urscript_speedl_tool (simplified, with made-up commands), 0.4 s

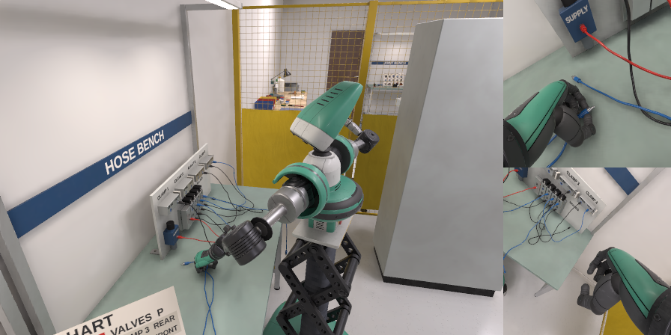R 280 503 1606, 0 100 0, -100 0 9, 11, tips 17 29 107, 18 65 108, 7 44 74, -10 41 66, -22 39 59. L -199 891 954, 3 98 21, 99 0 -16, 2, tips 17 -34 106, 18 -58 108, 7 -43 74, -10 -40 66, -21 -39 60. Base. Camera 886, 0 40 92, 100 1 0

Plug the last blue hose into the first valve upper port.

right: speedl(in_tool([0.000, 0.000, 0.000, 0.00, 0.00, 0.00]), a=5)
right: rq_move(228)
right: set_thumb([0.000, 0.000, 0.000])
right: set_index([0.000, 0.000, 0.000])
right: set_middle([0.000, 0.000, 0.000])
right: set_ring([0.000, 0.000, 0.000])
right: set_little([0.000, 0.000, 0.000])
left: speedl(in_tool([0.017, -0.001, -0.090, 0.00, 0.00, 0.00]), a=5)
left: rq_move(254)
left: set_thumb([0.002, -0.016, -0.006])
left: set_index([0.004, 0.015, -0.005])
left: set_middle([0.000, 0.000, -0.009])
left: set_ring([0.000, 0.001, -0.012])
left: set_little([0.002, -0.001, -0.007])
set_base([0.000, 0.000, 0.000])
